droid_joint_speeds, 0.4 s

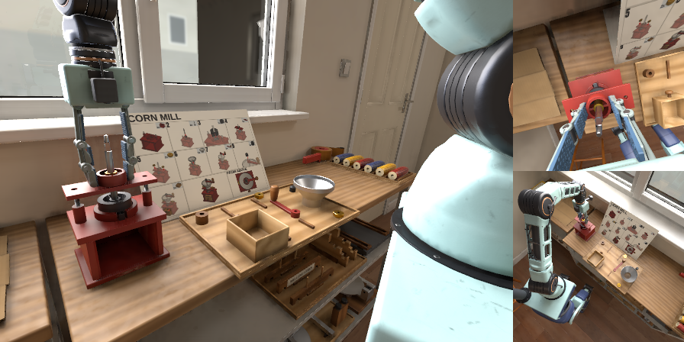R joints -14 35 -9 90 6 55 19, 569 67 189, 0 -1 -100, -28 -96 1, 48. Torso joints 330. Base. Camera 101 312 358, 49 -81 -32, -84 -53 5

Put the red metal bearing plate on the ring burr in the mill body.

[0.00, 0.01, 0.00, 0.01, 0.00, -0.02, 0.00, 0.72, 0.000, 0.000, 0.000, 0.000]
